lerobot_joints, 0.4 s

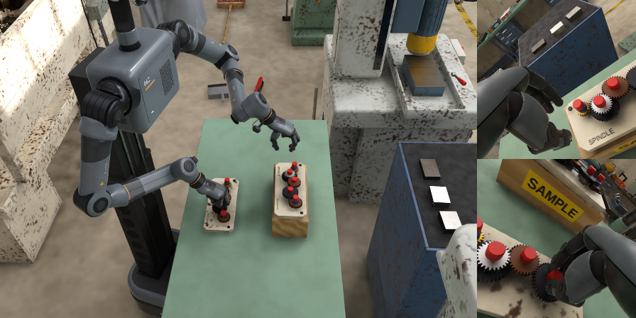R joints -8 34 -68 107 -37 -59 81, 313 -48 59, 5 0 -100, 99 10 5, 9, tips 17 33 123, 25 59 125, 6 59 124, -13 42 56. L joints 21 48 -54 119 8 -83 83, 510 160 224, 0 0 -100, -95 -30 0, 36, tips 17 -20 123, 26 -73 125, 6 -73 124, -13 -41 66. Torso joints 903. Base. Camera 815 -1018 1358, -28 66 -70, 94 34 -5
{"right_j1.pos": -8.2, "right_j2.pos": 34.0, "right_j3.pos": -68.5, "right_j4.pos": 106.6, "right_j5.pos": -36.9, "right_j6.pos": -59.1, "right_j7.pos": 80.7, "right_grip.pos": 9, "right_thumb_x.pos": 16.7, "right_thumb_y.pos": 33.4, "right_thumb_z.pos": 122.7, "right_index_x.pos": 24.6, "right_index_y.pos": 58.7, "right_index_z.pos": 124.7, "right_middle_x.pos": 5.6, "right_middle_y.pos": 58.9, "right_middle_z.pos": 124.1, "right_ring_x.pos": -13.5, "right_ring_y.pos": 42.1, "right_ring_z.pos": 56.4, "left_j1.pos": 21.3, "left_j2.pos": 48.4, "left_j3.pos": -53.9, "left_j4.pos": 119.4, "left_j5.pos": 7.7, "left_j6.pos": -83.2, "left_j7.pos": 83.2, "left_grip.pos": 38, "left_thumb_x.pos": 16.8, "left_thumb_y.pos": -20.5, "left_thumb_z.pos": 123.4, "left_index_x.pos": 25.9, "left_index_y.pos": -73.4, "left_index_z.pos": 124.5, "left_middle_x.pos": 5.6, "left_middle_y.pos": -73.2, "left_middle_z.pos": 124.4, "left_ring_x.pos": -13.1, "left_ring_y.pos": -40.6, "left_ring_z.pos": 66.3, "t1.pos": 903.2, "forward.pos": 0.0, "left.pos": 0.0, "turn_left.pos": 0.0}

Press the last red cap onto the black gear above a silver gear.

{"right_j1.pos": -8.3, "right_j2.pos": 34.0, "right_j3.pos": -68.4, "right_j4.pos": 106.8, "right_j5.pos": -36.5, "right_j6.pos": -59.3, "right_j7.pos": 80.3, "right_grip.pos": 1, "right_thumb_x.pos": 21.7, "right_thumb_y.pos": 67.5, "right_thumb_z.pos": 105.7, "right_index_x.pos": 22.6, "right_index_y.pos": 38.2, "right_index_z.pos": 114.8, "right_middle_x.pos": 5.6, "right_middle_y.pos": 41.4, "right_middle_z.pos": 114.8, "right_ring_x.pos": -13.5, "right_ring_y.pos": 43.1, "right_ring_z.pos": 56.4, "left_j1.pos": 21.3, "left_j2.pos": 48.4, "left_j3.pos": -53.8, "left_j4.pos": 119.5, "left_j5.pos": 7.8, "left_j6.pos": -83.2, "left_j7.pos": 83.2, "left_grip.pos": 38, "left_thumb_x.pos": 16.3, "left_thumb_y.pos": -20.2, "left_thumb_z.pos": 123.2, "left_index_x.pos": 25.5, "left_index_y.pos": -73.3, "left_index_z.pos": 124.5, "left_middle_x.pos": 5.6, "left_middle_y.pos": -73.1, "left_middle_z.pos": 124.4, "left_ring_x.pos": -13.4, "left_ring_y.pos": -40.9, "left_ring_z.pos": 66.1, "t1.pos": 902.5, "forward.pos": 0.0, "left.pos": 0.0, "turn_left.pos": 0.0}
